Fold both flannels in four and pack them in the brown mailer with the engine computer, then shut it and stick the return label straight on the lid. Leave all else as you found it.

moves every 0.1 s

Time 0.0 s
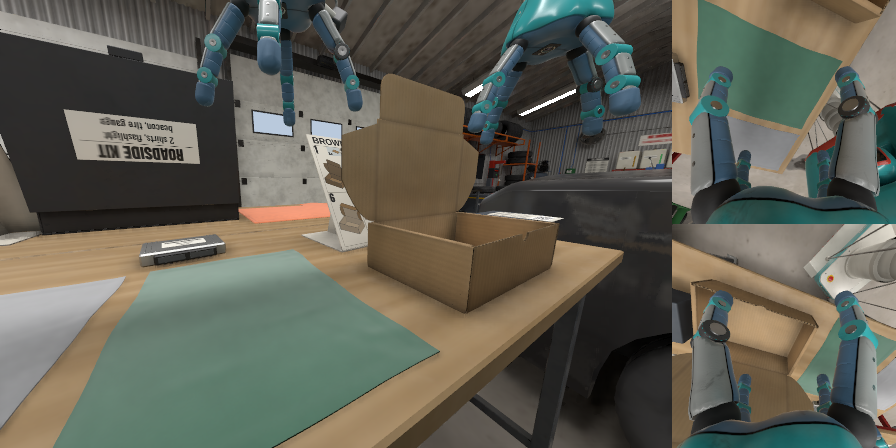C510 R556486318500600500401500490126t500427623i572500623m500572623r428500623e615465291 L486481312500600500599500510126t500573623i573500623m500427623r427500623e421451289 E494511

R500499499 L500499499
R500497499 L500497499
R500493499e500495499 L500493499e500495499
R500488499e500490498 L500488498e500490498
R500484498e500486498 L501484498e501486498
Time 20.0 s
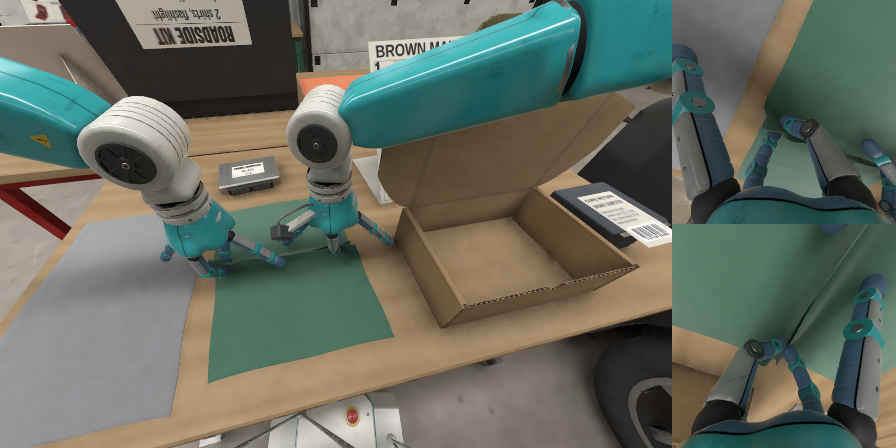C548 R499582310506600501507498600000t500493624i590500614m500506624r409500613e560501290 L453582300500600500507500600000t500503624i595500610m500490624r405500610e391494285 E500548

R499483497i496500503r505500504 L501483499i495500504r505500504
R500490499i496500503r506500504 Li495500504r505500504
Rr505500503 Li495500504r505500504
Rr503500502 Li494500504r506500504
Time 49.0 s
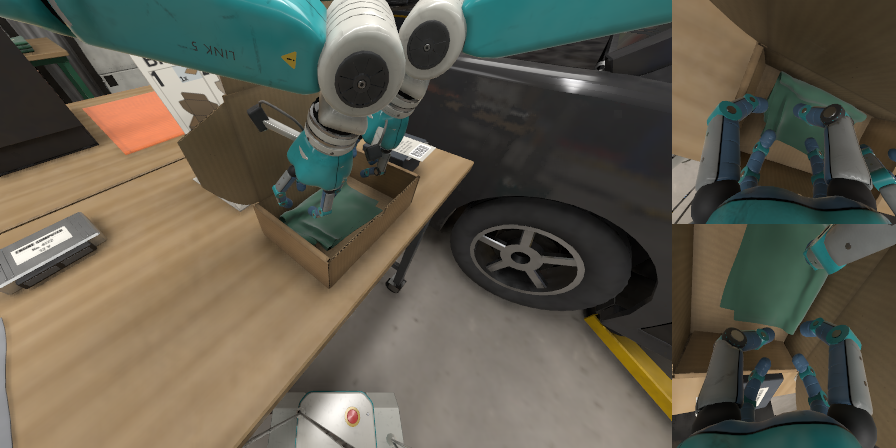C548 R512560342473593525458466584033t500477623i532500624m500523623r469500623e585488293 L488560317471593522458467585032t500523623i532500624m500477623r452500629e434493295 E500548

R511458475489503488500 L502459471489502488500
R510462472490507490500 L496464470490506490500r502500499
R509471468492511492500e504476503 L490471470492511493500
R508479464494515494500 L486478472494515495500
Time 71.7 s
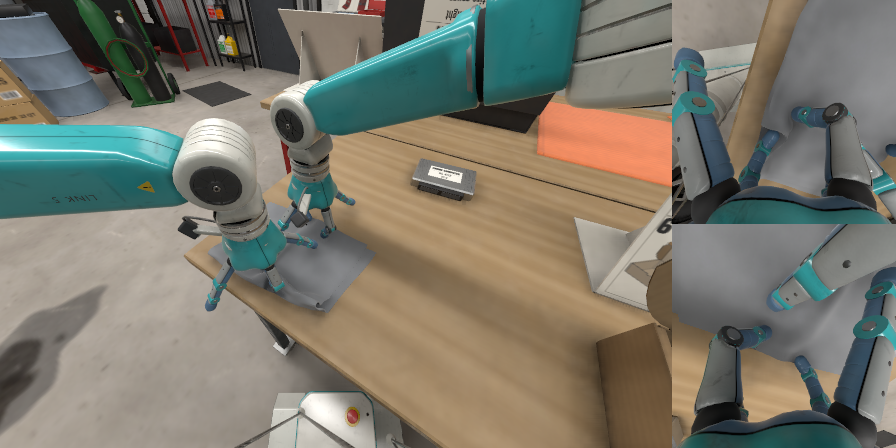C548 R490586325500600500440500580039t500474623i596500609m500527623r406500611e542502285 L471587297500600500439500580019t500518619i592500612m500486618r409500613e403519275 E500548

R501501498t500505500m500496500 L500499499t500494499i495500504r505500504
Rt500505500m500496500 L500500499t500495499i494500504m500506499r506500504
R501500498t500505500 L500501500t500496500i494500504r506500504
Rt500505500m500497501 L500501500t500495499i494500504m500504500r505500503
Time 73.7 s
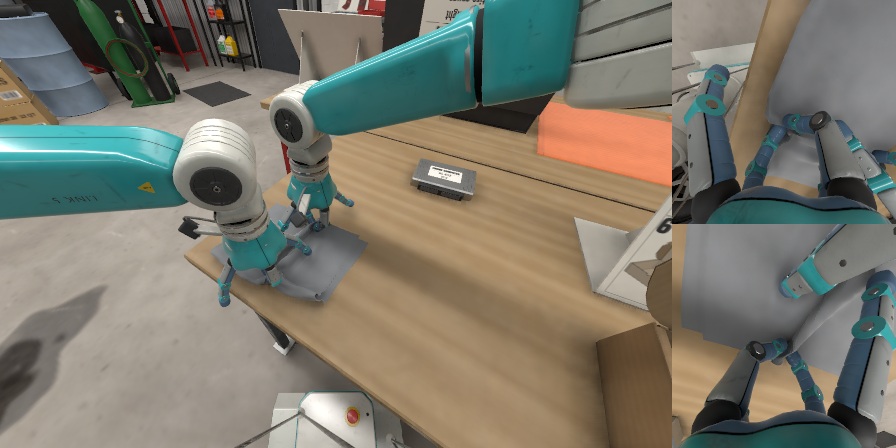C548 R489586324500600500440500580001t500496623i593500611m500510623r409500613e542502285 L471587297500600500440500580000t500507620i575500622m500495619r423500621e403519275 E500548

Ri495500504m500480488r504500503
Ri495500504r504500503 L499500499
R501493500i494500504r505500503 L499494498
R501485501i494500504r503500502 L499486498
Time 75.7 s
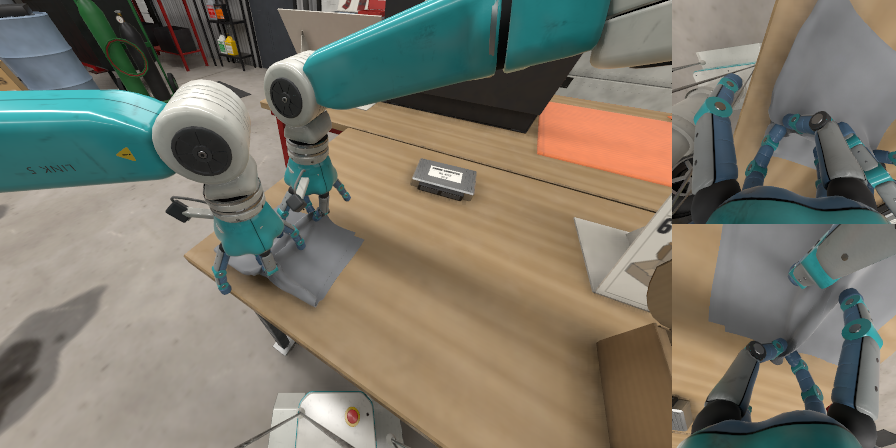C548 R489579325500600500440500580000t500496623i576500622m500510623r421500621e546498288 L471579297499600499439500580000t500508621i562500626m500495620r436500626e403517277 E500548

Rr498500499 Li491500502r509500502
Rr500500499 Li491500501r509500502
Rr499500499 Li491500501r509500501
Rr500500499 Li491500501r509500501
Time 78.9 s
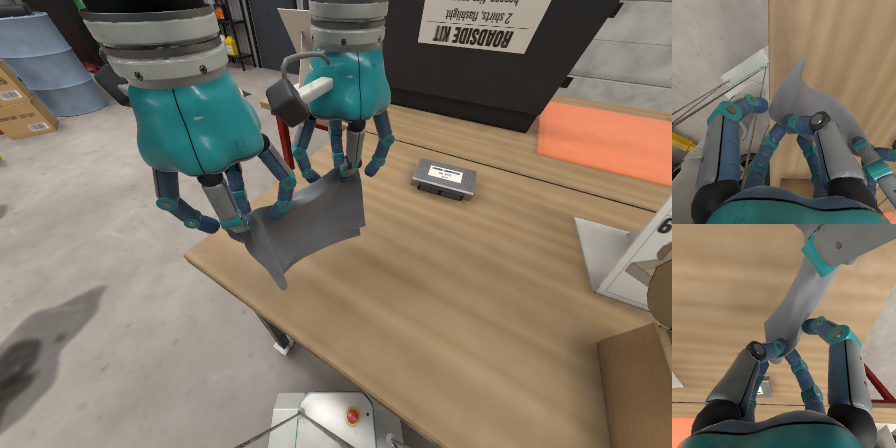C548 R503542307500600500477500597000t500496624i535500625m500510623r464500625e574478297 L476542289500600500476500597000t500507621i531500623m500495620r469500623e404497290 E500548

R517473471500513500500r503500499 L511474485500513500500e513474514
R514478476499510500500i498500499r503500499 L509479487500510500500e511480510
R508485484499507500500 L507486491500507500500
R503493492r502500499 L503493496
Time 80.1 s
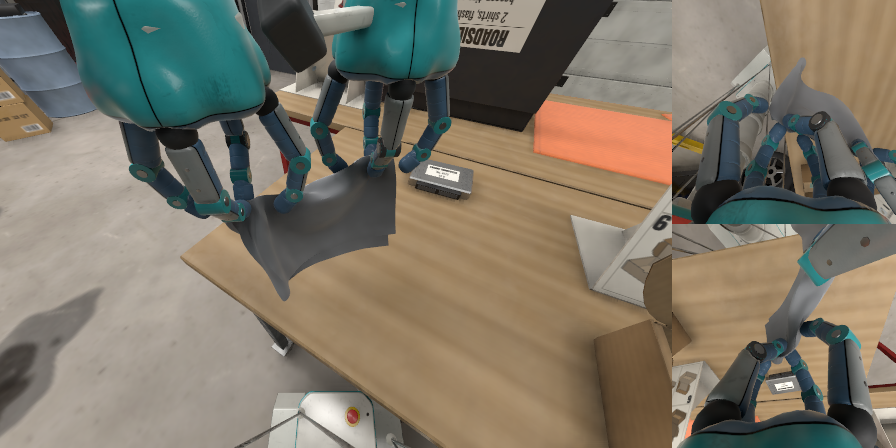C548 R509532297500600500493500600000t500496623i532500624m500510623r469500623e581473296 L480533283500600500492500600000t500507621i531500623m500495620r469500623e409488294 E500548

B498499469
B498498463
L501499500 B498497457
R501499501 B498496450
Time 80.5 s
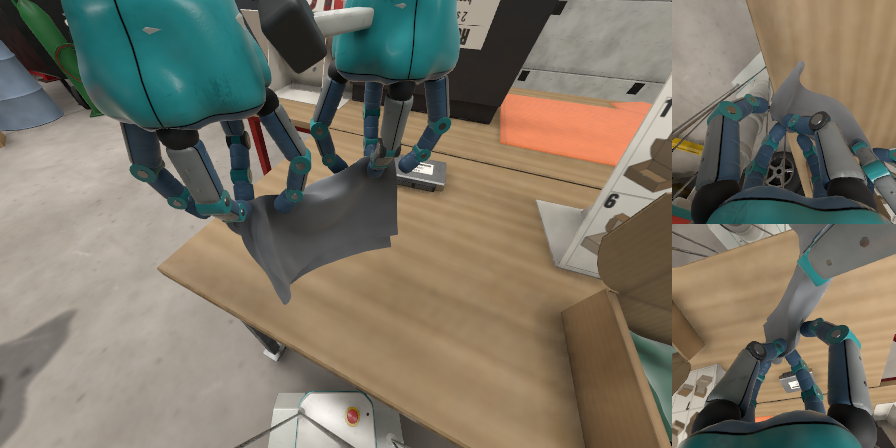C548 R509532297500600500493500600000t500496623i532500624m500510623r469500623e581473297 L480533283500600500492500600000t500507621i531500623m500495620r469500623e409488295 E500548

B497494444
B496492439
B496490433
R501499500500501500500 B496488428
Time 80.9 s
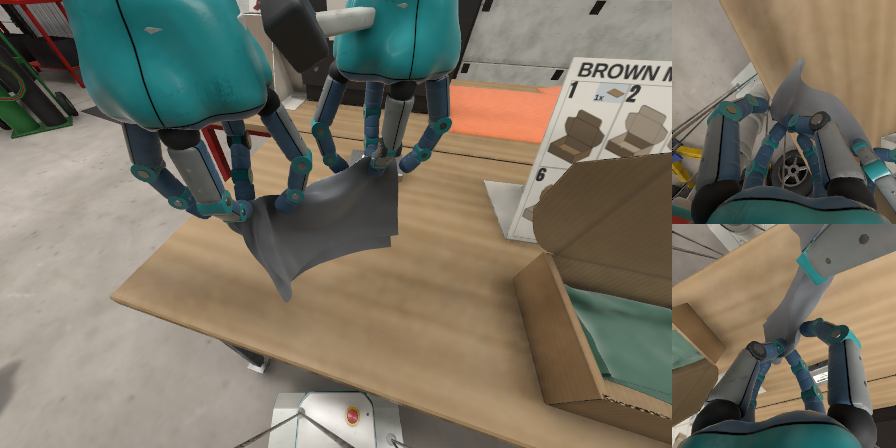C548 R509532297500600500493500600000t500496623i532500624m500510623r469500623e581473297 L480533283500600500492500600000t500507621i531500623m500495620r469500623e409488295 E500548

B495486425
L501498500 B493483424
B493480422
R500498499 B492478418
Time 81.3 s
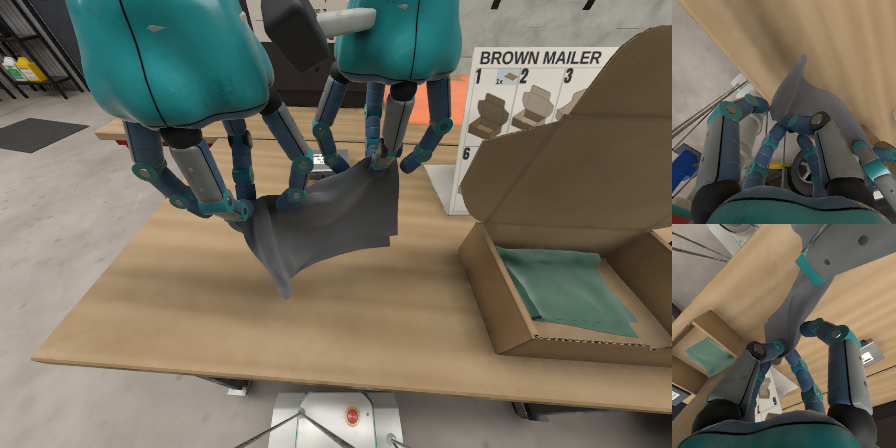C548 R509532297500600500493500600000t500496623i532500624m500510623r469500623e581473297 L480533284500600500492500600000t500507621i531500623m500495620r469500623e410488295 E500548

B492475417
B492472411
R501498499 B493469410
L501499500 B494467411
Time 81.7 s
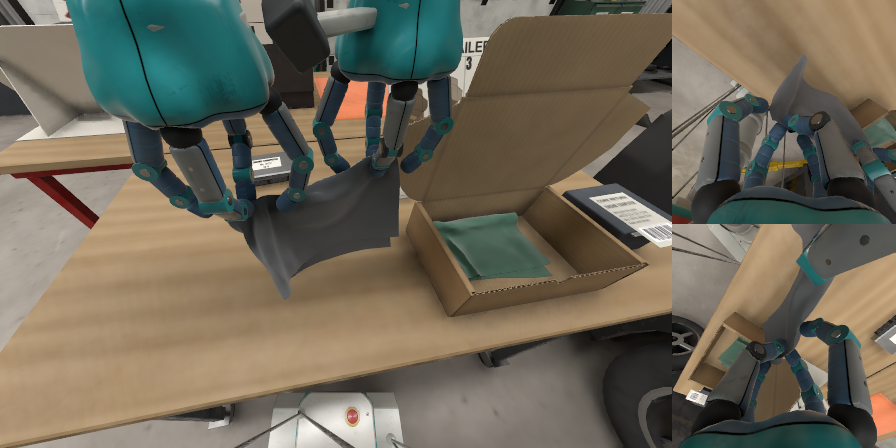C548 R509532297500600500493500600000t500496623i532500624m500510623r469500623e581473297 L480533283499600500492500600000t500507621i531500623m500495620r469500623e410488295 E500548

B496464408
B498461409
B500459415
B501456421
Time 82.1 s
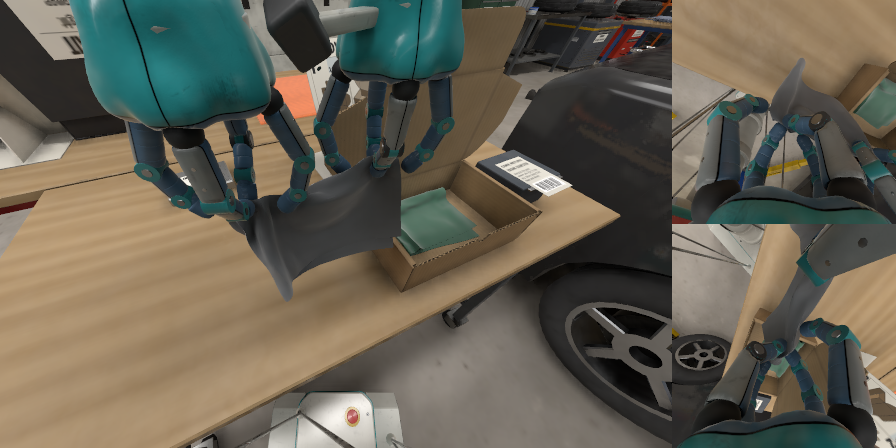C548 R509532297500600500493500600000t500496623i532500624m500510623r469500623e581473297 L481533284499600500492500600000t500507621i531500623m500495620r469500623e410488295 E500548

B503454430
B504451446
B503448460
B502446463
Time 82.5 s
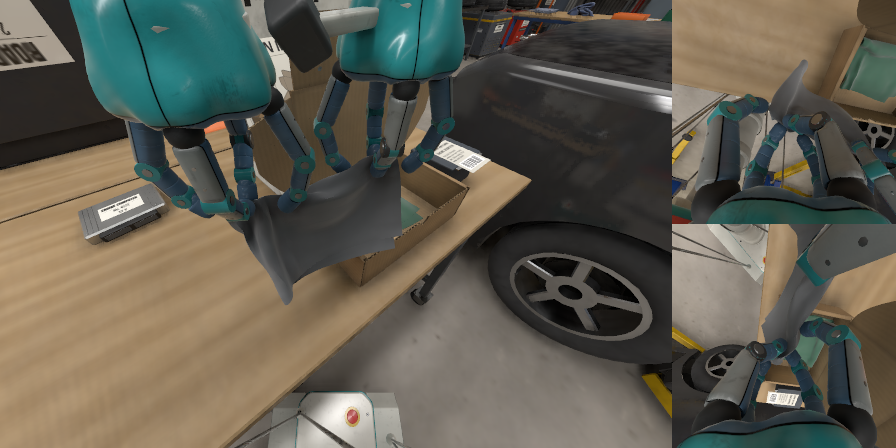C548 R509533297500600500493500600000t500496623i532500624m500510623r469500623e581473296 L481533283499600500492500600000t500507621i531500623m500495620r469500623e410488294 E500548

L499498497 B501445460
B501443465
B501441471
R499499500 B501440475
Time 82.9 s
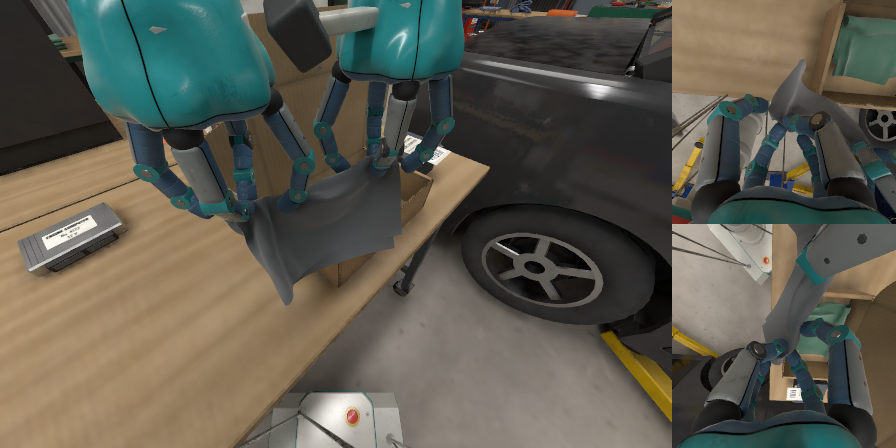C548 R509532297500600500493500600000t500496623i532500624m500510623r469500623e581473297 L481533283499600500492500600000t500507621i531500623m500495620r469500623e410488295 E500548

B501439486
B501437494
L499498498 B500437495
hold
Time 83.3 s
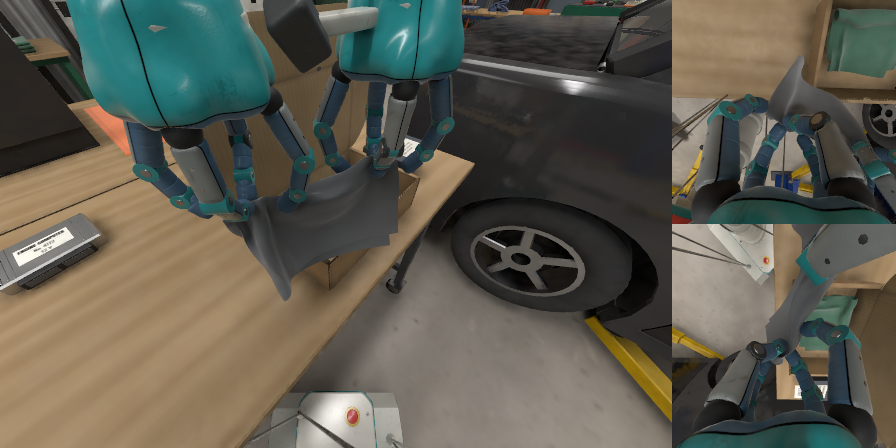C548 R509532297500600500493500600000t500496623i532500624m500510623r469500623e581473296 L481533283499600500492500600000t500507621i531500623m500495620r469500623e410488294 E500548

hold
hold
R499499500
hold
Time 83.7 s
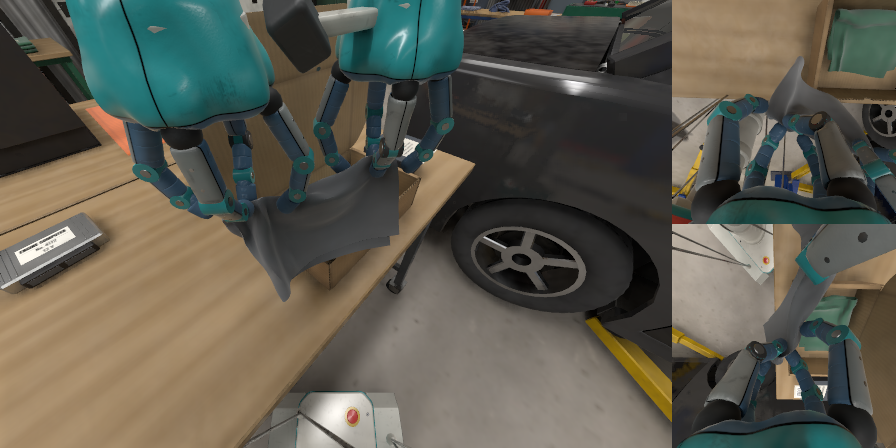C548 R509533297500600500493500600000t500496623i532500624m500510623r469500623e581473297 L481533283499600500492500600000t500507621i531500623m500495620r469500623e410488295 E500548

R500498499
hold
hold
hold
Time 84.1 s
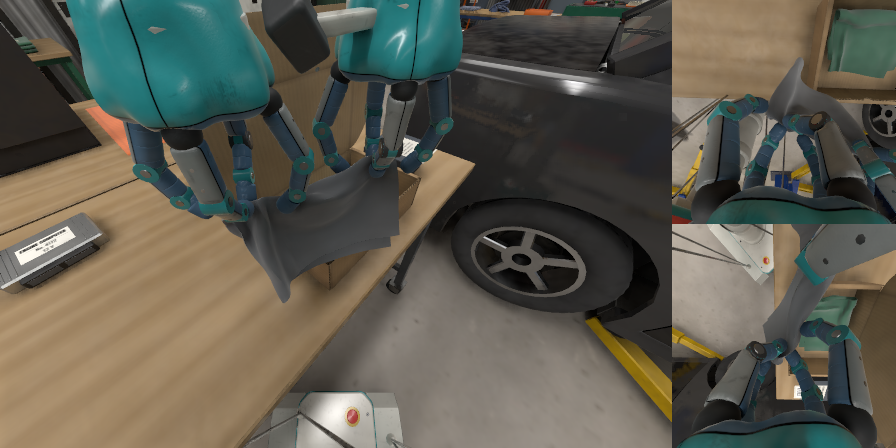C548 R509532297500600500493500600000t500496623i532500624m500510623r469500623e581473297 L481533283499600500492500600000t500507621i531500623m500495620r469500623e410488295 E500548

R500499499 L500499499 B500500500
hold
R501499501 L501498499
R503499509500496500500 L505499507500496500500
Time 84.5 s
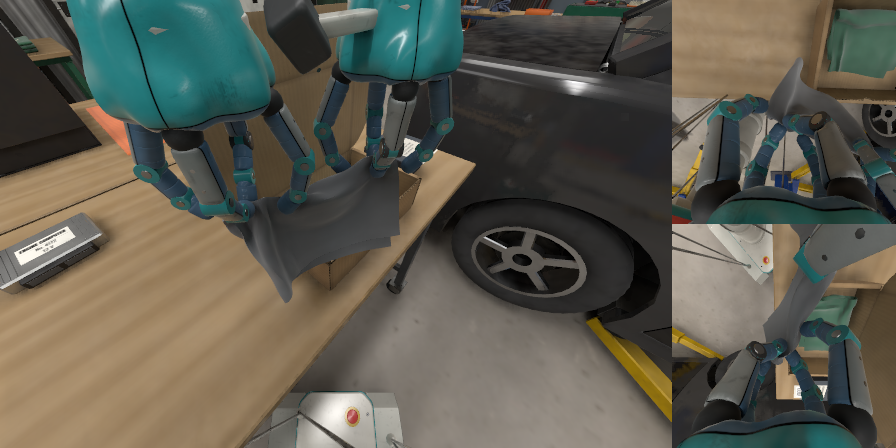C548 R509533297500600500494500600000t500496623i532500624m500510623r469500623e581473296 L481533283500600500492500600000t500507621i531500623m500495620r469500623e410488294 E500548

R506499521500492500500 L510499515500492500500
R509500531500489500500 L515499522500490500500
R511500537500487500500 L518499526500488500500
R511499540500487500500 L519498528501487500500
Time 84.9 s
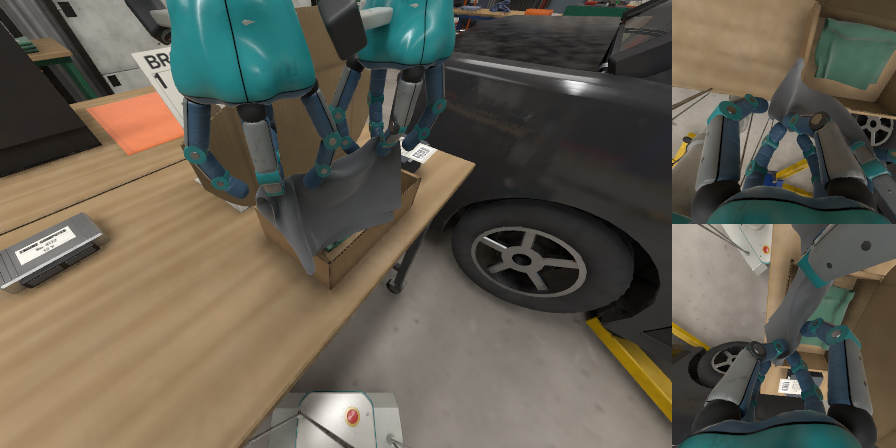C548 R513533310500600500478500598000t500496623i532500624m500510623r469500623e584473296 L487533292499600499477501597000t500507621i531500623m500495620r469500623e415488296 E500548

R510499541501486500500 L520498527501486500500
R510501540501486500500 L522500528501487499500
R511504537501487500500 L523502529500488499500
R514515528500490500500 L522513523500491500500
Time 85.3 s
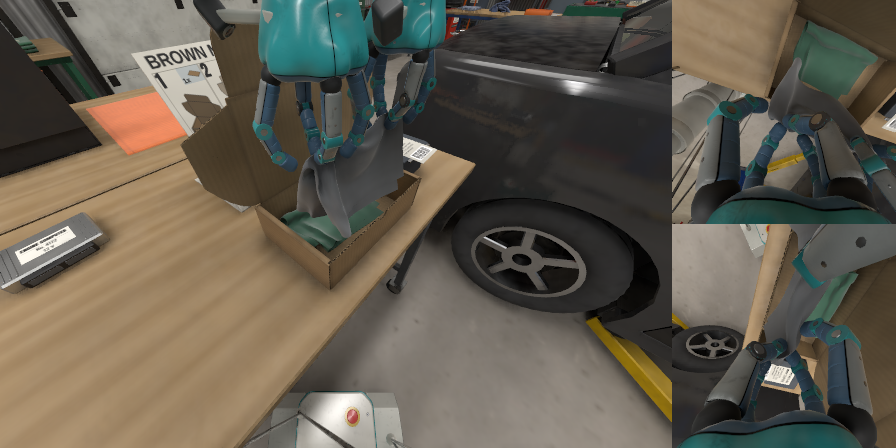C548 R518535327500600500459500591000t500496623i532500624m500510623r469500623e583473296 L496534305500600499459500591000t500507621i531500623m500495620r469500623e424487297 E500548

R517527518500494500500 L520524514501495500500
R516532508 L516532505501498500500
R513533501e507515496 L511535500
R508533500502500502500 L505536500502500501500
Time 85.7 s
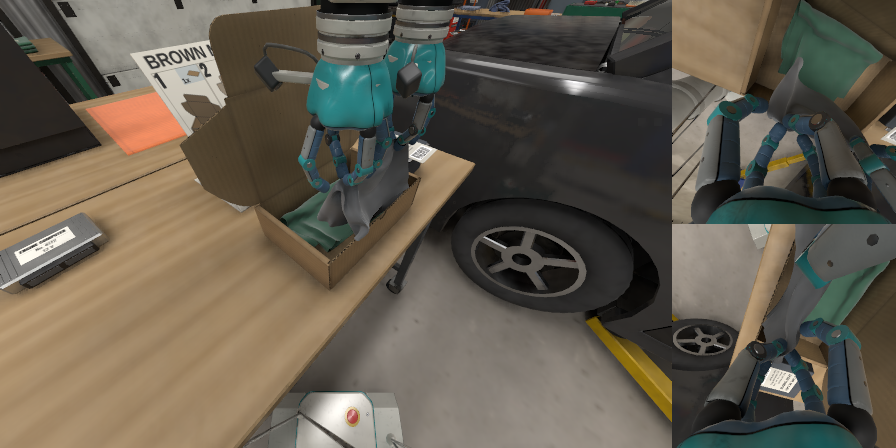C548 R524548332500600499454501589000t500496623i532500624m500510623r469500623e585480295 L503548309499600499454500589000t500507621i531500623m500495620r469500623e432492295 E500548

R502532502504500503500 L500533502504500503500
R494528506506500506500 L493528506506500506500
R486522511508500509500 L486522511508500508500
R482519514510500510500 L482520514509500510500
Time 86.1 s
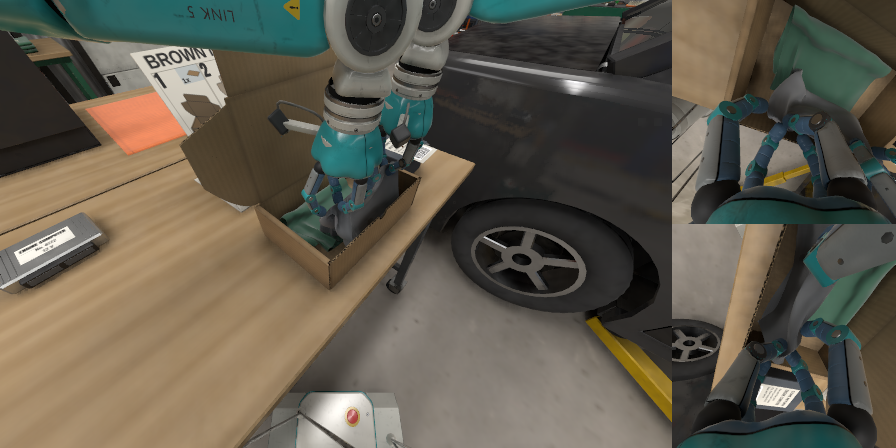C548 R522561336491599508455489588000t500496623i532500624m500510623r469500623e585488293 L500561312491599508455489589000t500507621i531500623m500495620r469500623e435497294 E500548

R481519515510500511500 L482520514510500511500
R482519514510500511500 L483520514510500511500
R483520515510500511500 L483519515510500511500
R482520514510500511500 L482519515510500510500
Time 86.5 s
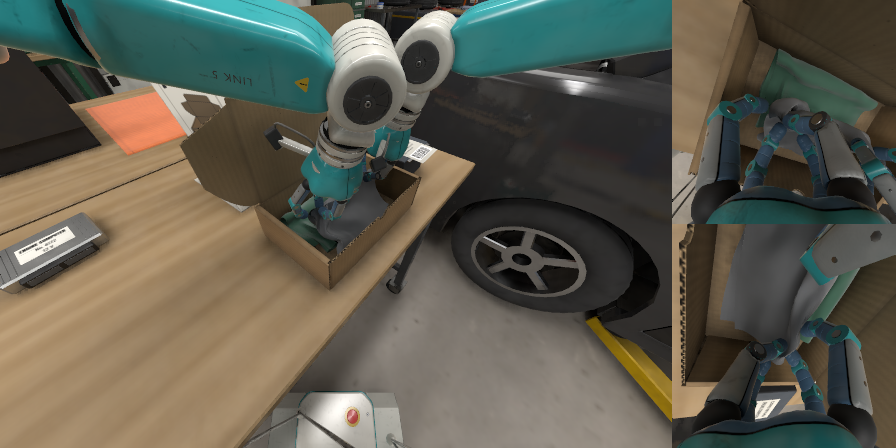C548 R514570343476595522458469585000t500496623i532500624m500510623r469500623e583496291 L493570320475594522458469585000t500507621i531500623m500495620r469500623e438498293 E500548

R481520512510500511500 L482519514510500510500
R482518511509500510500 L484518513509500510500
R485516512509500509500 L487516512508500509500
R489514510507500508500 L490513509507500507500
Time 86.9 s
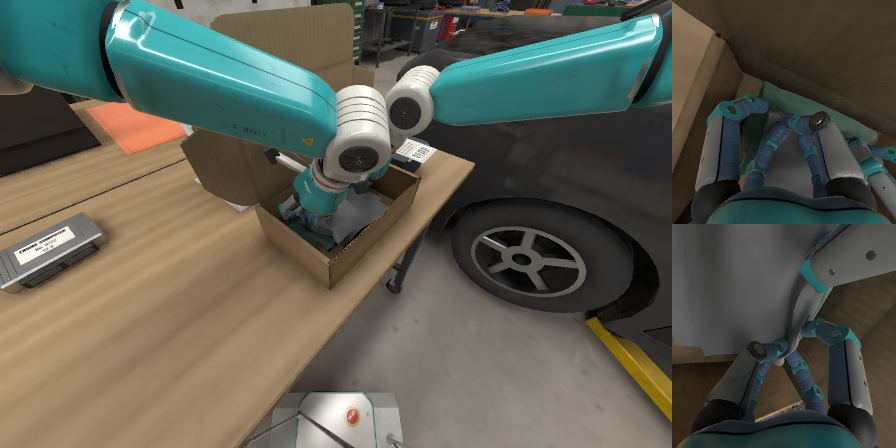C548 R506579349462586535464452580000t500496623i532500624m500510623r469500623e578505288 L485578326462586534464452580000t500507621i531500623m500495620r469500623e442501291 E500548

R492510507505500506500 L492510505506500506500
R496504504503500503500 L496505502
hold
R500499499
